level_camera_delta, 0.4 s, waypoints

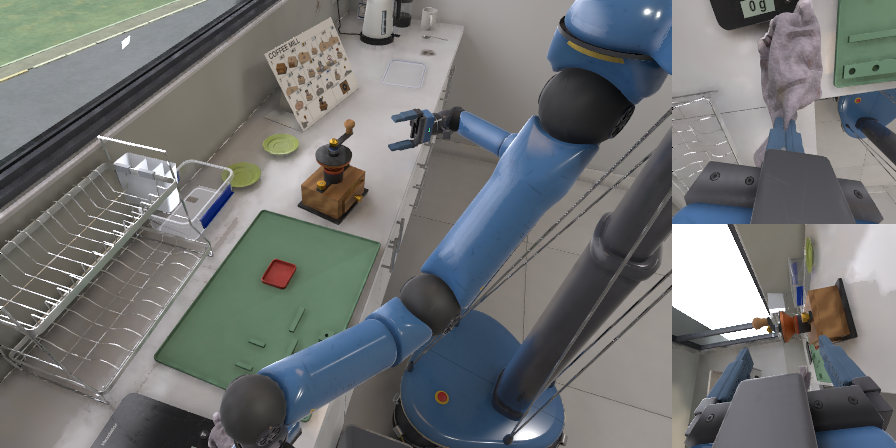R 189 728 1108, -93 0 -38, 0 100 0, 94. L -93 718 184, 0 100 0, 63 1 78, 4. Base. Camera 1737, 1 71 70, 100 -1 0

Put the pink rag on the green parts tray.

R500500500 L436496639501470499496
